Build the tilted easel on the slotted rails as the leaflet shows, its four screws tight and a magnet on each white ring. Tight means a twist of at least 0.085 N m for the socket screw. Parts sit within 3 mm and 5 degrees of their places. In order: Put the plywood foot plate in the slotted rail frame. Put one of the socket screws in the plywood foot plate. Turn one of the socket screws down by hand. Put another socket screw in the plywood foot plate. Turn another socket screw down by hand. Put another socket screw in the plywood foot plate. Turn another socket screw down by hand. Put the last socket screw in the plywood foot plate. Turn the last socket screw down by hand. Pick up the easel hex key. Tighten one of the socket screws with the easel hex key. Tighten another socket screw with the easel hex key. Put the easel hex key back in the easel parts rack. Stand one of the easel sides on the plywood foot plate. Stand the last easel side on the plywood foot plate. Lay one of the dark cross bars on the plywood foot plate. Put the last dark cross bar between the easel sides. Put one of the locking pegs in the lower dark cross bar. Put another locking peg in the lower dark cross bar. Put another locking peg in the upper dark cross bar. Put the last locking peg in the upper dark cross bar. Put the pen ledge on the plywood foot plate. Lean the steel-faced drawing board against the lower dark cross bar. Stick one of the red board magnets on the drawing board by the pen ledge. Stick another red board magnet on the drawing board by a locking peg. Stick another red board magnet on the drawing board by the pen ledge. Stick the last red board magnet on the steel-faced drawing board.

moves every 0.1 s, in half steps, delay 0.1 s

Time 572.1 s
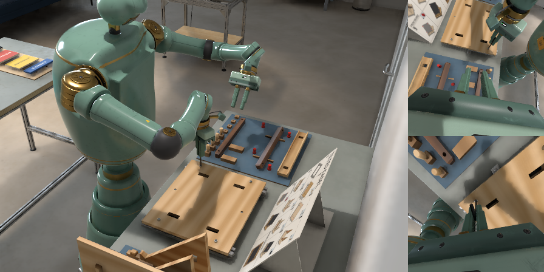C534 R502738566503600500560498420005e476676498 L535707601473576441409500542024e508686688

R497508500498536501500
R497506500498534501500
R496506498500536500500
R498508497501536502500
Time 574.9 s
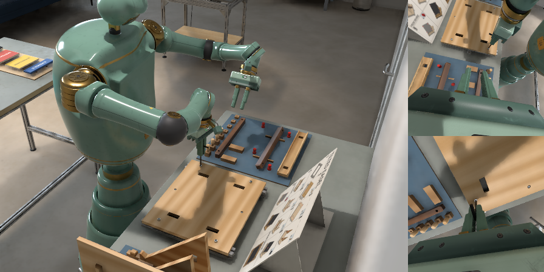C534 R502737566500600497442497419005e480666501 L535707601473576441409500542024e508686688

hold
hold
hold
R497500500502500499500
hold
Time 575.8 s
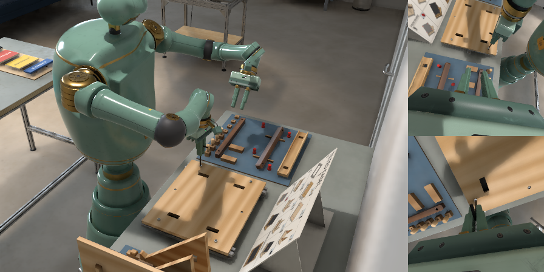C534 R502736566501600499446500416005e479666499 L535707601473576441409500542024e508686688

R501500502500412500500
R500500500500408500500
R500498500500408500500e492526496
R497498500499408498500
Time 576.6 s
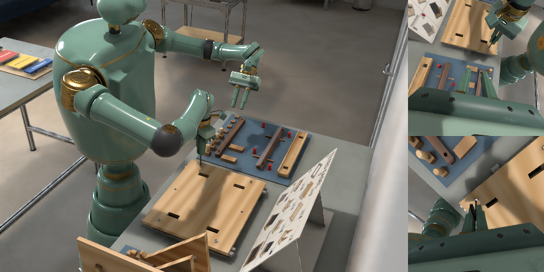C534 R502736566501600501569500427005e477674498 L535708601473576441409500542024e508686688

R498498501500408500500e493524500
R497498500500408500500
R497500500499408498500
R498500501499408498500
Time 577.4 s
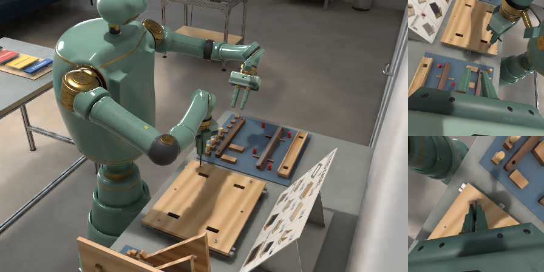C534 R502736566499600502585500552005e474682498 L535707601473576441409500542024e508686688

R498500501499408498500
R498500501500406500500e495522506
R500500500500408500500
R500500500500408500500
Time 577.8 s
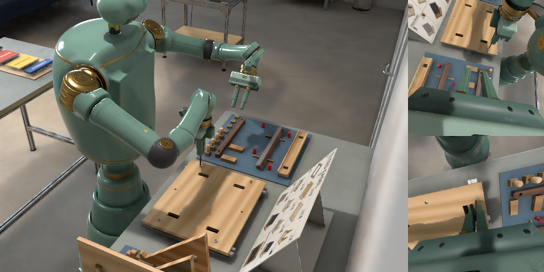C534 R502736566499600501533500594005e473686500 L535708601473576441409500542024e508686688

R499498498500408500500
R499498498500408500500e490524507
R500500500500408500500
R500500500500408500500
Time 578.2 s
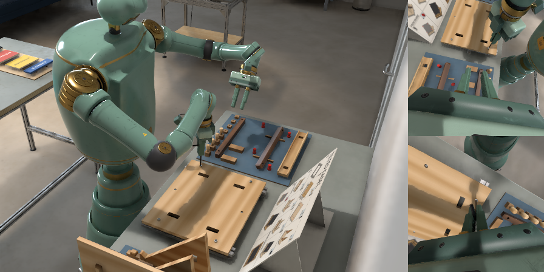C534 R502736566498600500474500597005e472690501 L535707601473576441409500542024e508686688

R498498501499408498500
R499498498502414499500
R500500500500446500500
R500500500500480500500
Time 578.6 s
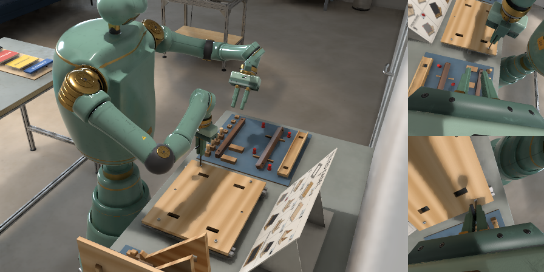C534 R502736566499600499417500556005e471694503 L535708601473576441409500542024e508686688

hold
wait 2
R499500498
R499502498
R500504500
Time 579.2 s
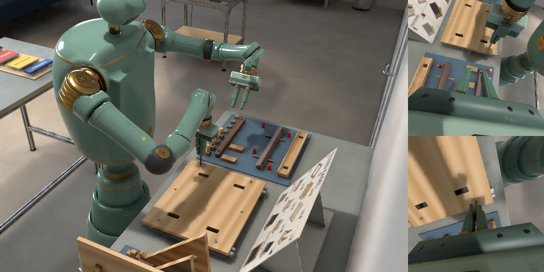C534 R502736566499600499415500553005e470695503 L535708601473576441409500542024e508686688

R498504501
R498504501
R500504500
R500504500
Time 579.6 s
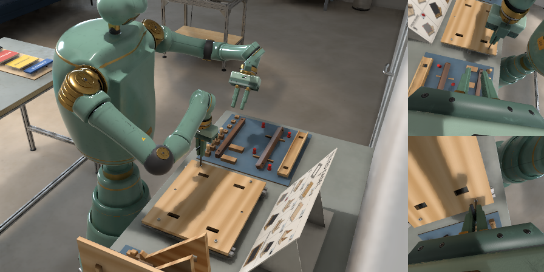C534 R502737566499600499415500553005e470695503 L535707601473576441409500542024e508686688

hold
hold
hold
hold
hold
R500500500
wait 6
R500502500
hold
R500502500500504500500
R500504500500510500500
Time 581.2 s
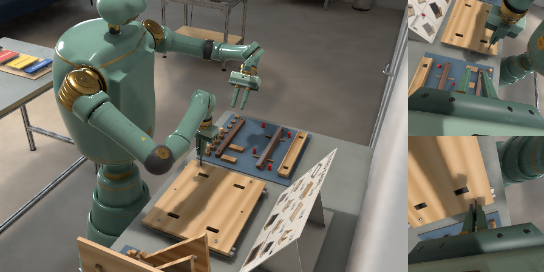C534 R502737566499600499415500553005e470695503 L535707601473576441409500542024e508686688

R500504500500516500500
R500502500500518500500
R500502500500516500500
R500502500500516500500
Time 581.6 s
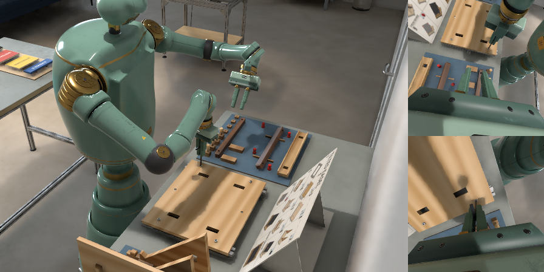C534 R502737566499600499421499562005e471694503 L535708601473576441409500542024e508686688

R497502500500518497500
R497502500500518497500
R500504500500516500500
R500502500500516503500
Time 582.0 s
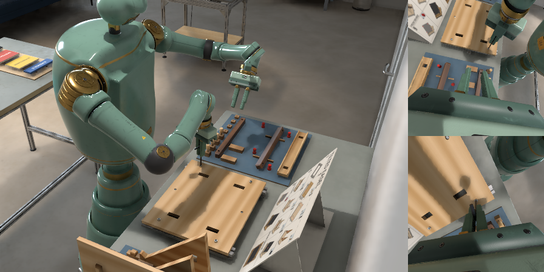C534 R502737566500600500429500571005e471694502 L535707601473576441409500542024e508686688

R500502500500516500500
R500502500500518500500
R500504500500518500500
R500504500500516500500
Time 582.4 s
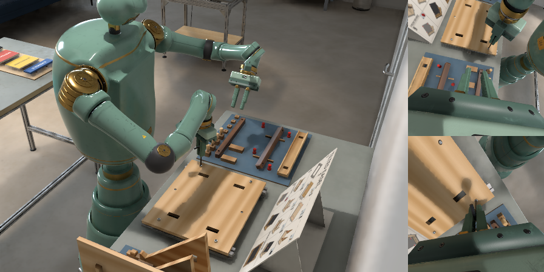C534 R502737566499600500437499578005e471693502 L535707601473576441409500542024e508686688

R500502500500516500500
R500502500500518500500
R498502501499518498500
R498502501499516498500
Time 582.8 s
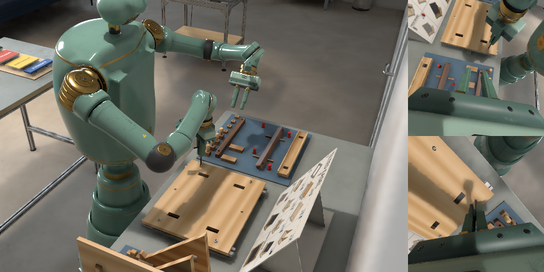C534 R502737566498600500449499586005e472692502 L535708601473576441409500542024e508686688

R500504500500516500500
R500502500500516500500
R500502500500518500500
R500502500500518500500
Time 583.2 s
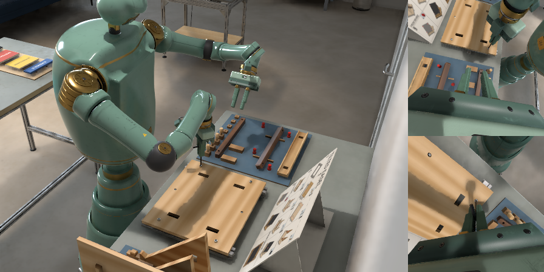C534 R502737566499600500459500591005e472691501 L535707601473576441409500542024e508686688

R500504500500516500500
R500504500500516500500
R500502500500518500500
R500502500500518500500
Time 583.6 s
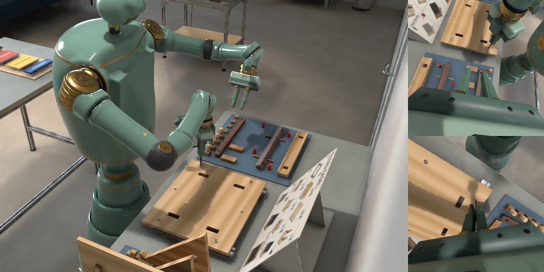C534 R502737566498600500471500596005e472690501 L535707601473576441409500542024e508686688

R499502498502516499500
R499502498502516499500
R500504500500518500500
R500502500498518501500
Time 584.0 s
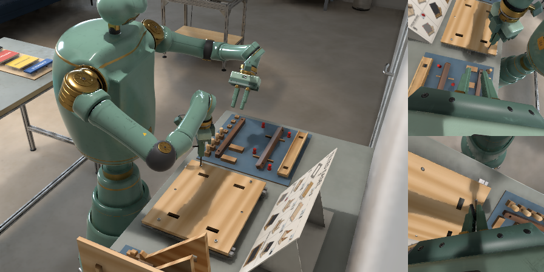C534 R502737566499600501483499598005e472689500 L535707601473576441409500542024e508686688

R498502501499516498500
R498504501499516498500
R500504500500518500500
R500502500501518502500
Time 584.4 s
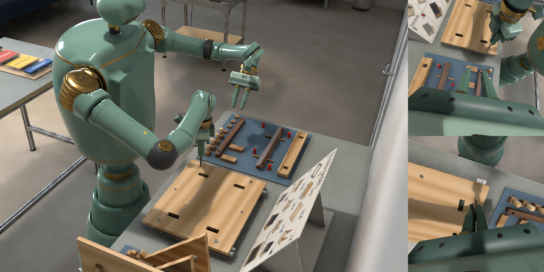C534 R502737566499600500495500600005e473688500 L535707601473576441409500542024e508686688

R500502500500518500500
R500502500500516500500
R500504500500516500500
R500504500500518500500
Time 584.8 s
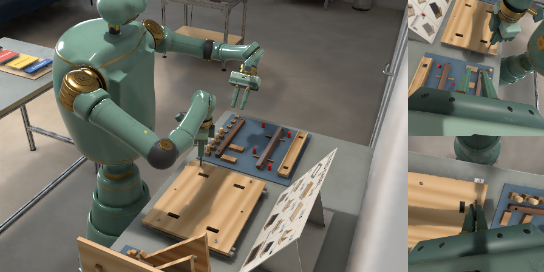C534 R502737566499600501507500600005e473687500 L535707601473576441409500542024e508686688

R500502500500518500500
R500502500500516500500
R499502498502516499500
R499504498502518499500
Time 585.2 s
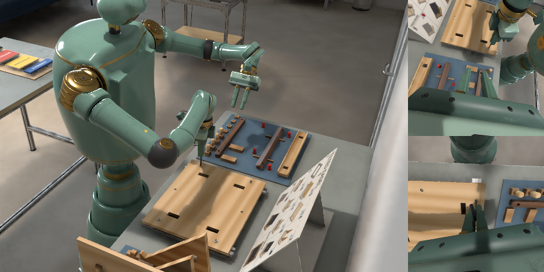C534 R502737566498600501519500598005e473686500 L535708601473576441409500542024e508686688

R500502500500518500500
R500502500498516501500
R500504500500516500500
R498504501499518498500
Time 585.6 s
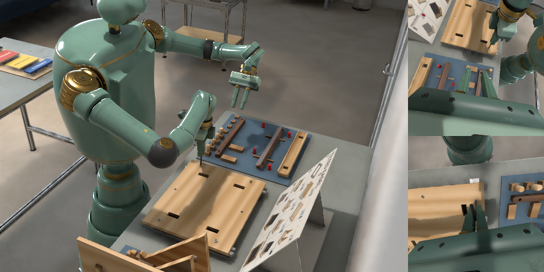C534 R502737566498600501531499595005e474686499 L535707601473576441409500542024e508686688

R498502501499518498500
R500502500500516500500
R500502500501516502500
R500500500500516500500
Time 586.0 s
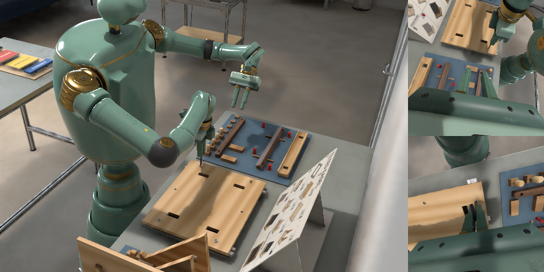C534 R502738566499600501542499591005e474685499 L535708601473576441409500542024e508686688

R500500500500516500500
R500502500500516500500
R500500500500494500500
hold
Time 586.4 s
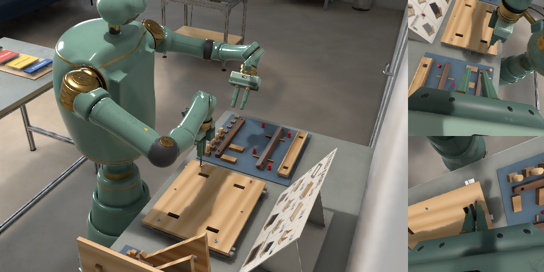C534 R502738566499600501552500586005e474685499 L535707601473576441409500542024e508686688

hold
hold
hold
hold
R500502500
hold
R500504500
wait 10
R498506501
hold
R500508500500512500500
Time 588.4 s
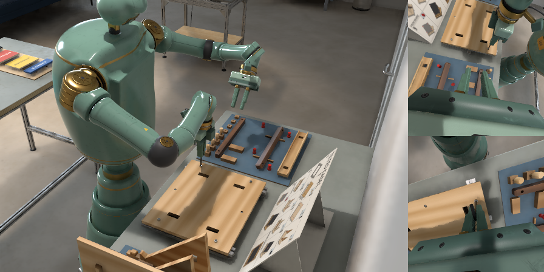C534 R502738566499600501547500588005e474685499 L535707601473576441409500542024e508686688

R498506501500536500500
R500506500500552500500
R500508500500556500500
R498508501500556500500
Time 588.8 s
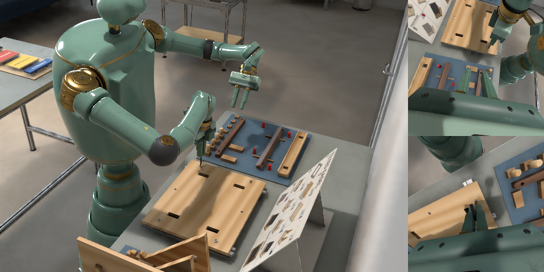C534 R502738566499600501565500576005e474683499 L535707601473576441409500542024e508686688

R497506500502558499500
R499506498503558500500
R500506500501558502500
R498508501498558501500
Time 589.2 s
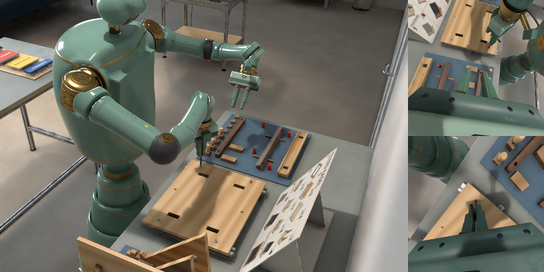C534 R502738566500600502590499544005e475681498 L535707601473576441409500542024e508686688

R499508498500558500500
R500508500500558500500
R499506498501558502500
R497506500500558500500
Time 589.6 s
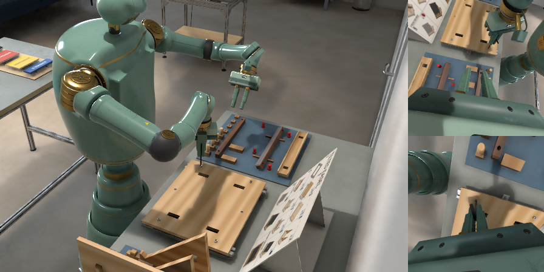C534 R502738566501600502600499503005e476678498 L535707601473576441409500542024e508686688

R497508500500558500500
R497508500500558500500
R499508498501558502500
R499506498501550502500
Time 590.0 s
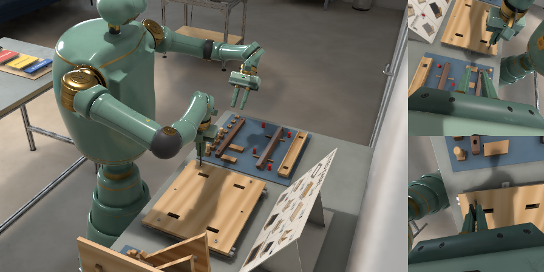C534 R502738566502600501593499463005e476675498 L535707601473576441409500542024e508686688

R499506498501536502500
R497508500500526500500
R497508500500522500500
R500500500500500500500
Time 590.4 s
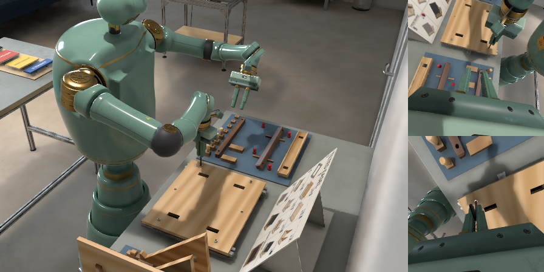C534 R502738566502600501579499439005e477674498 L535707601473576441409500542024e508686688

hold
hold
hold
hold
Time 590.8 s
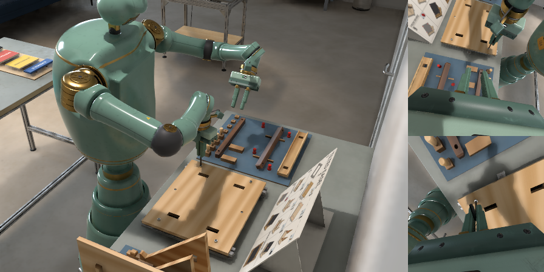C534 R502738566502600501579500439005e477674498 L535707601473576441409500542024e508686688

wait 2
R500500500500504500500
R500500500500508500500
R500500500500510500500
R500500500500510500500
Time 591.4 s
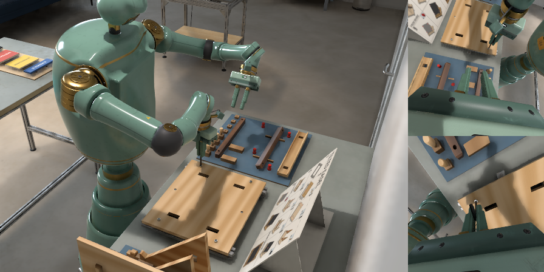C534 R502738566501600501578500437005e477673498 L535707601473576441409500542024e508686688

R499500498502510499500
R500500500500498500500
hold
hold
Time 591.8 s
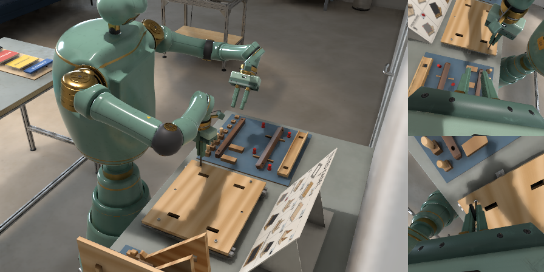C534 R502738566501600501576500435005e477673498 L535707601473576441409500542024e508686688

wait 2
R500494500
R500490500
R500484500
R496480495
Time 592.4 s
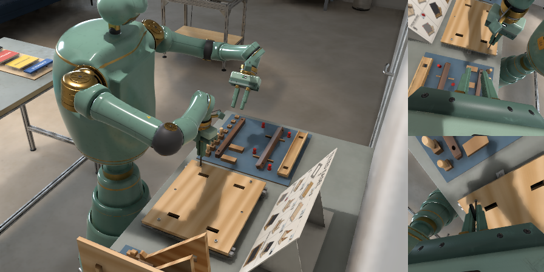C534 R502738566501600501576500435005e477673498 L536708601473576441409500542024e508686688

R483482468500502500500
R472486439500506500500
R466488423498508501500
R463490423498508501500
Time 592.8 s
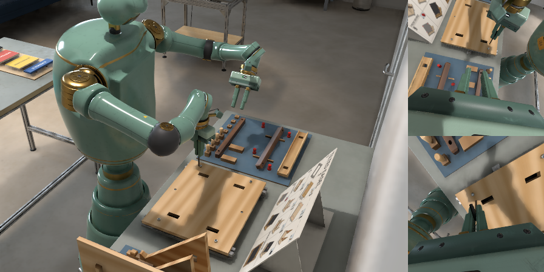C534 R500734560502600501575500434005e474669491 L536708601473576441409500542024e508686688

R463490423498508501500
R462490421498508501500
R463488420500508503500e436492438
R462488421500508503500
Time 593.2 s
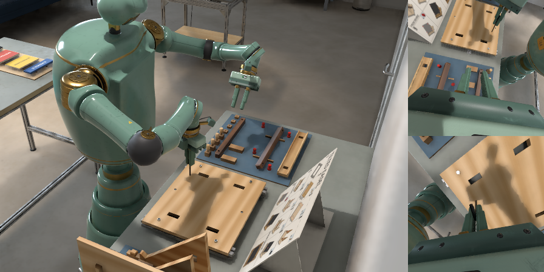C534 R492732543502600501571499429005e463666477 L535708601473576441409500542024e508686688

R462494421497508502500
R460502420498508501500
R460508420498508501500
R462510421498508501500
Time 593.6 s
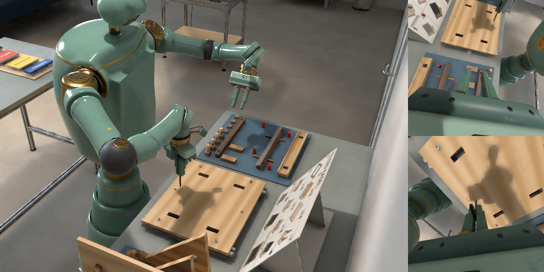C534 R484730526501600500567499425005e447665465 L535707601473576441409500542024e509686688

R463510423498508501500
R462508421500508500500
R462508419500508500500
R464510425498508501500
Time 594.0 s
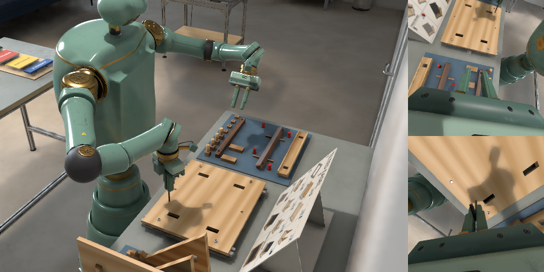C534 R476732510501600500562500422005e427665457 L535708601473576441409500542024e509686688

R473508440498506501500
R481504462500504500500
R491502482
R498500494
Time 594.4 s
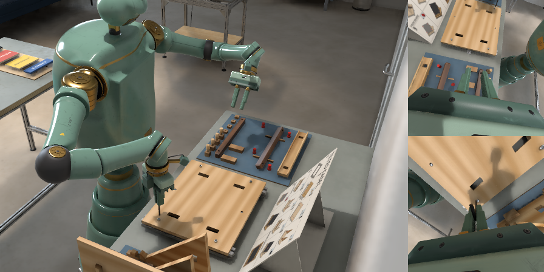C534 R470734498500600500559500419005e412663455 L535707601473576441409500542024e509686688

hold
hold
hold
R500502500
R500504500
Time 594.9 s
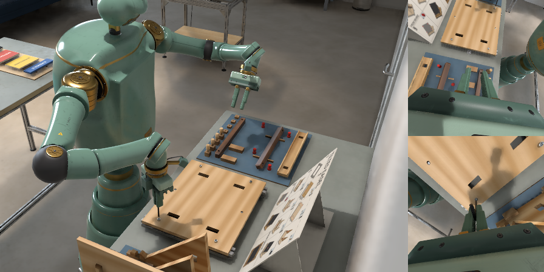C534 R469734496501600500558500419005e411663455 L535708601473576441409500542024e509686688

R500504500
R499504498
R499504498
hold
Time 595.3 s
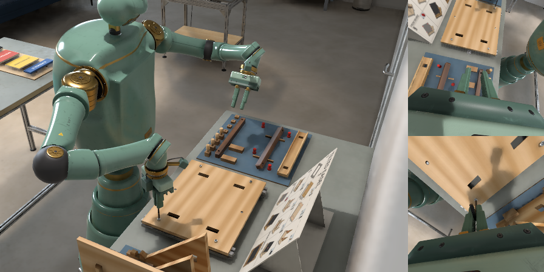C534 R470735496501600500558500419005e412663455 L535707601473576441409500542024e509686688

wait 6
R500498500
hold
R500496500
hold
hold
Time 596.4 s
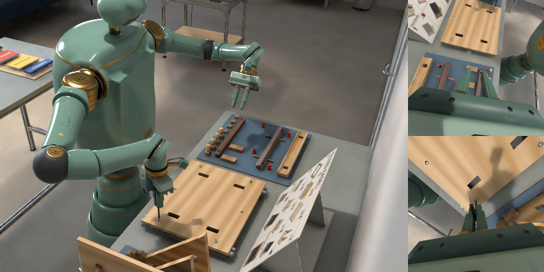C534 R470735496501600500558500419005e412663455 L535707601473576441409500542024e509686688

R498498501
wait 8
R500500500
R500502500
hold
R498502501
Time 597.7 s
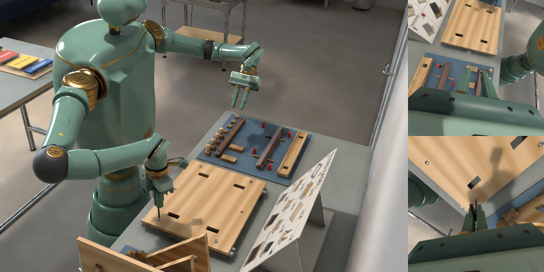C534 R470735496501600500558500419005e412663455 L535707601473576441409500542024e509686688

R498502501
R500502500
R500502500
R500502500
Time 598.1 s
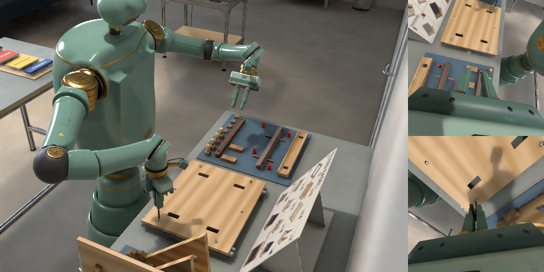C534 R470736496501600500558500419005e412664455 L535707601473576441409500542024e509686688

R498502501
R498502501
R500502500
R500502500
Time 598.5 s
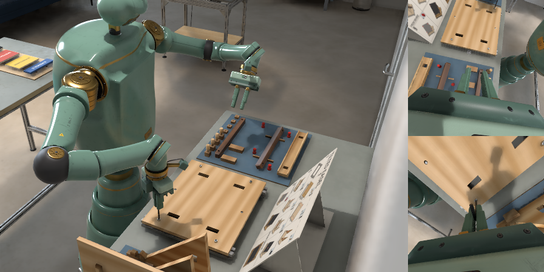C534 R470737496501600500558500419005e412664455 L535707601473576441409500542024e509686688

R500502500
R498502501
R498502501
R500502500
hold
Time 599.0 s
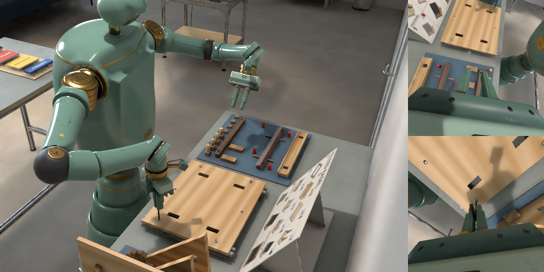C534 R470737496500600500558500419005e412664455 L535707601473576441409500542024e509686688

hold
hold
R500502500
R500500500
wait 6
R500502500
hold
hold
hold
R499504498
hold
R497502500
hold
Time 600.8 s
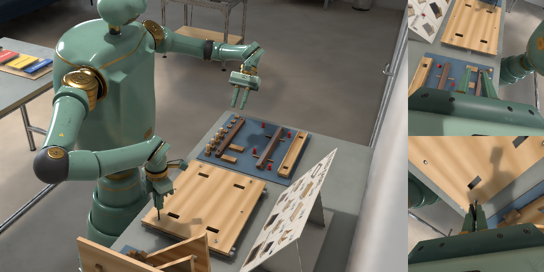C534 R470737496501600500558500419005e412664455 L535707601473576441409500542024e509686688

R500502500
hold
R500504500
hold
R500502500
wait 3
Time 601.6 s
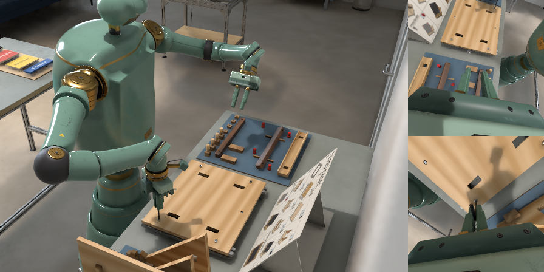C534 R470737496500600500558500419005e412664455 L535707601473576441409500542024e509686688

hold
R500504500
hold
R498502501
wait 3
R498504501
hold
R500502500
hold
hold
